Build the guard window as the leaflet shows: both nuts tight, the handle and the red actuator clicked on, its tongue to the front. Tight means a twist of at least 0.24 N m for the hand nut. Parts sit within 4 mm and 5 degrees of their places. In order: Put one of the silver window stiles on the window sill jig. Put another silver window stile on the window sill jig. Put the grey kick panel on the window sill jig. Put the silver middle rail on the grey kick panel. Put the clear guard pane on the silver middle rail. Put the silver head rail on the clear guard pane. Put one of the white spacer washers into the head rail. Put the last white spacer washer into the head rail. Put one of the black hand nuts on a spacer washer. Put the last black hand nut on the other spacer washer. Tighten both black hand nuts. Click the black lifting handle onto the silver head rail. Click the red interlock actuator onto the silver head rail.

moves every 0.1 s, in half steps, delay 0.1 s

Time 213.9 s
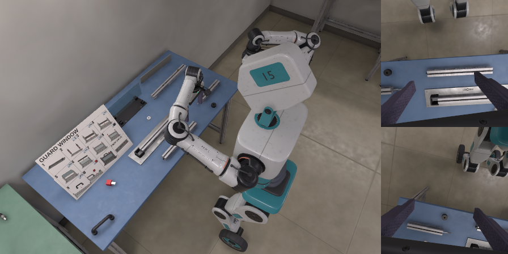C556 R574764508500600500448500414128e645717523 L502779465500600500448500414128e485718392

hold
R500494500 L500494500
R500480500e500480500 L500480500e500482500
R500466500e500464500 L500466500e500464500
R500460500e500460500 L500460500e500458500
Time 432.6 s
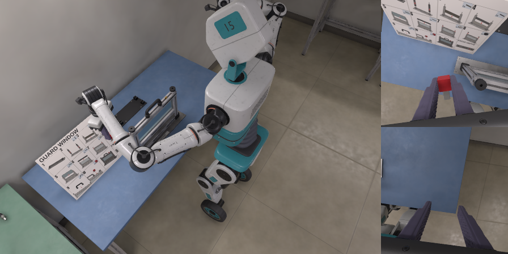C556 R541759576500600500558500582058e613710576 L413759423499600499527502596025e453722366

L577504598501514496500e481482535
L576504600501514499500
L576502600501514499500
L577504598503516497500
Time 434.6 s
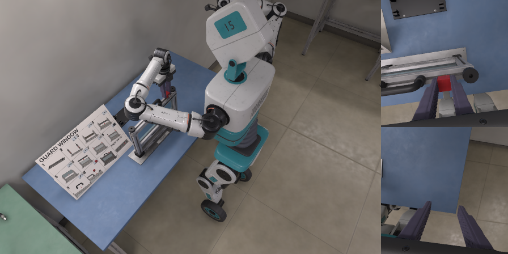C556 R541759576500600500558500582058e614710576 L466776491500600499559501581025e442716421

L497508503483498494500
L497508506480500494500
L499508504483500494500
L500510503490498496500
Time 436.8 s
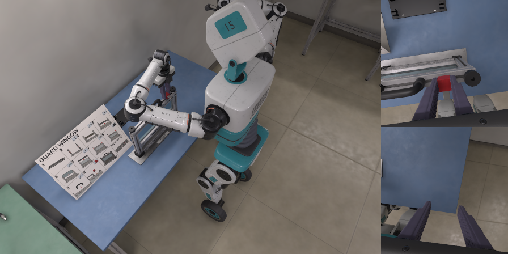C556 R541759576500600500558500582058e614710576 L465778491500600500558500581025e442717420

L500482500
hold
L499496501
Le501492499
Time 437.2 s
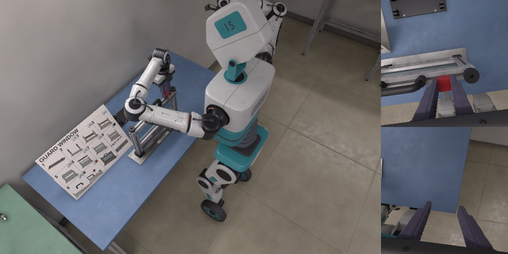C556 R541759576500600500558500582058e614710576 L465776491500600500558500581025e442716420

hold
hold
L500504503492500497500
L500508506482500496500
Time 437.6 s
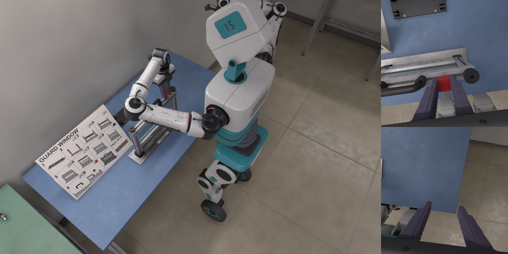C556 R541759576500600500558500582058e614710576 L465776491501600497558502581025e443715421

L499510507480500497500
L499510507483500497500
L500510503
L500510500497500500500
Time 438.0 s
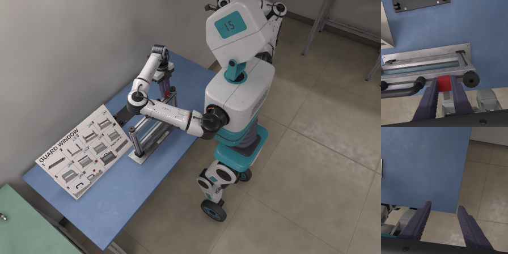C556 R541759576500600500558500582058e614710576 L465778492504599485558510581025e444716430

L499506499
L499504499
L499504496
L499504493
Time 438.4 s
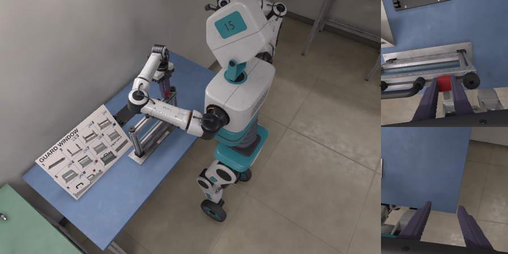C556 R541759576500600500558500582058e614710576 L465778492504599485558510581025e444716430

L500506492
L500506492
hold
hold
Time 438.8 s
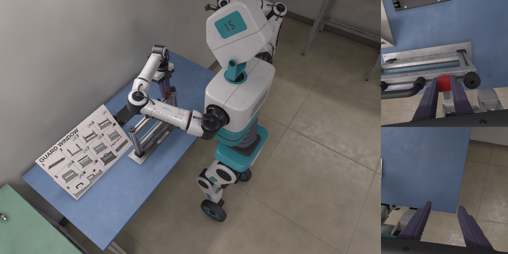C556 R541759576500600500558500582058e614710576 L465778492503599486558510581025e444716429

L499504493
L497504491
L497504491
L499502493
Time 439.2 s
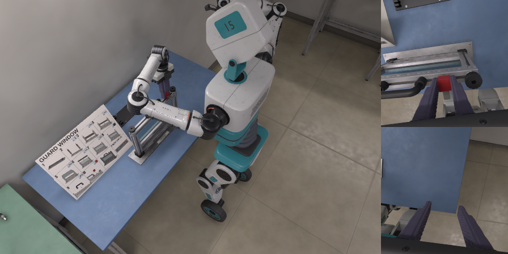C556 R541759576500600500558500582058e614710576 L465778491503599486558510581025e444716428

L499502493
hold
hold
L500502494508500503500
L500504494517500506500
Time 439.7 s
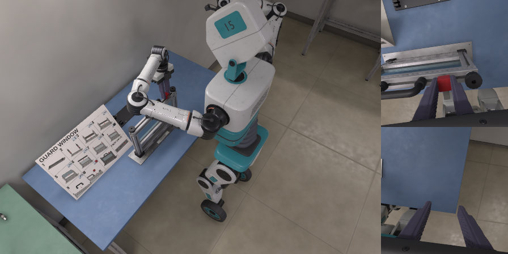C556 R541759576500600500558500582058e614710576 L465779491502600491558506581025e443716426

L500502494517500506500
L501502496514500506500
L501504496508500503500
L501506499
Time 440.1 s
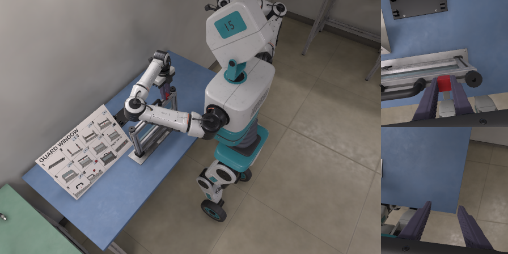C556 R541759576500600500558500582058e614710576 L465779491498600501558500581025e442717419

hold
hold
hold
L503508500
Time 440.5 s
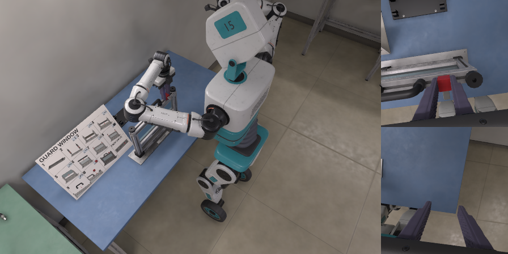C556 R541759576500600500558500582058e614710576 L465780491499600501558500581025e442717419

L503518500
L503518500
L501522499
L501524499
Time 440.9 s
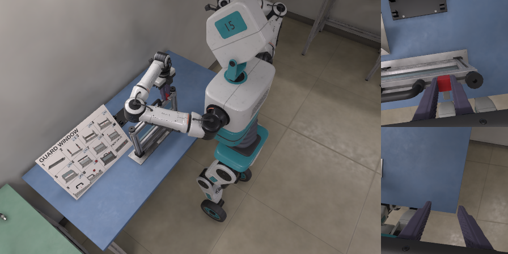C556 R541759576500600500558500582058e614710576 L465781491498600501558500581025e442718420

L501520499
L501512499
L503504500
L503500500
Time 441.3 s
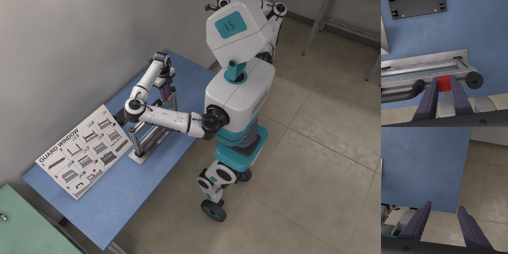C556 R541759576500600500558500582058e614710576 L465781491499600500558500581025e442718420

L503498500
hold
hold
L503498500500500500519
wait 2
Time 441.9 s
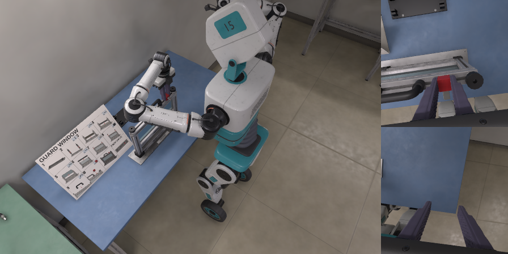C556 R541759576500600500558500582058e614710576 L465781491499600500558500581026e442718420

L500498500
hold
hold
L503486497
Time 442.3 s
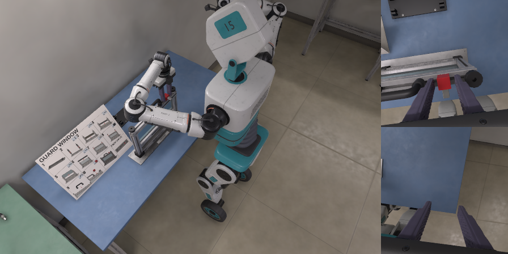C556 R541759576500600500558500582058e614710576 L465780491499600500558500581044e442718420

L509462494
L527446482
L550446465
L565454452
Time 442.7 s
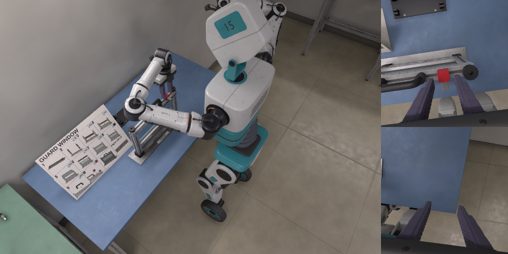C556 R541759576500600500558500582058e614710576 L470772488499600501558500581044e443712418

L571464447
L567472451e509470486
L554478461
L536486473
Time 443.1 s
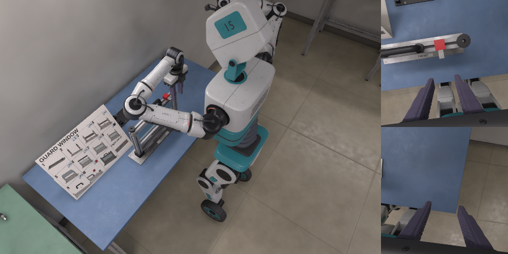C556 R541759576500600500558500582058e614710576 L484764477498600501558500581044e444706414

L516496490
L504500499
hold
hold
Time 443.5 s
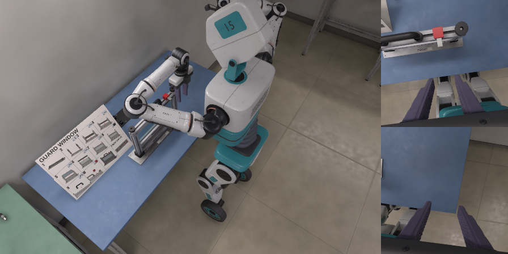C556 R541759576500600500558500582058e614710576 L487763475499600501558500581044e445705414

hold
hold
hold
hold
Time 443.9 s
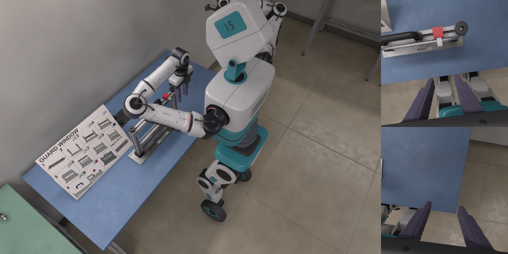C556 R541759576500600500558500582058e614710576 L487763475499600500558500581044e445706414

hold
hold
hold
hold
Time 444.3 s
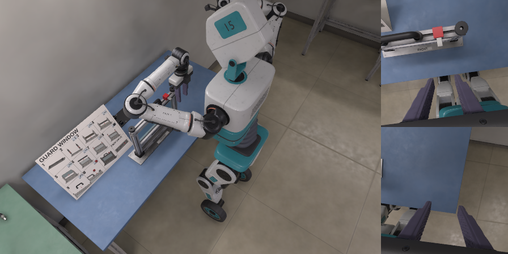C556 R541759576500600500558500582058e614710576 L487763475499600500558500581044e445706414

done
